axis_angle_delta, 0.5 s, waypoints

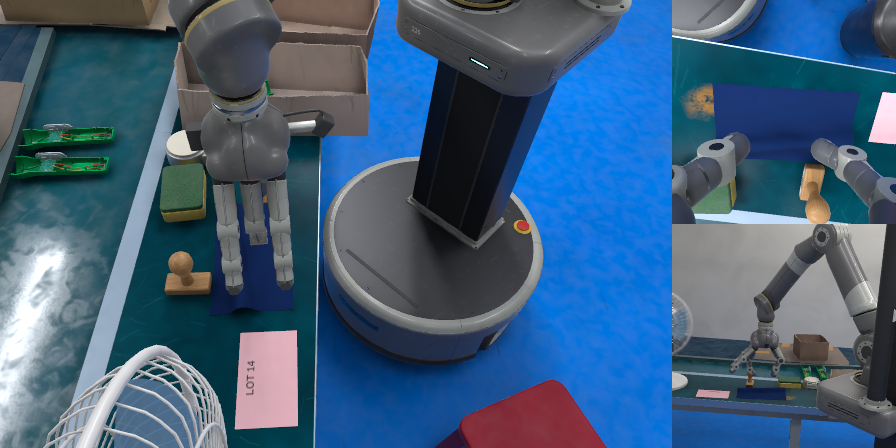R 562 28 104, -1 0 -100, 63 78 0, 54, tips 0 -43 175, 30 122 160, 0 35 177, -30 122 160. Camera 817 419 653, -45 -43 -79, -70 71 1

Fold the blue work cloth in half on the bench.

position: 0.4 -1.0 -1.4; rotation: -0.18 -0.48 -0.86 0.9; gripper: 6.4; thumb: 0.0 -0.2 0.0; index: 0.0 0.3 -0.2; middle: 0.0 0.8 0.1; ring: 0.0 0.3 -0.2
